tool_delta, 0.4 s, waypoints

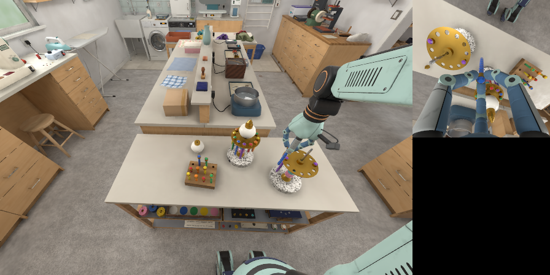R 312 424 325, 0 100 1, -99 0 16, 13, tips 0 -15 146, 12 7 146, -14 8 146. Base. Camera 742, 0 75 66, 100 0 0

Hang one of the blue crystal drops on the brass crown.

R497401489501501495487t500508496i489494493m511494494
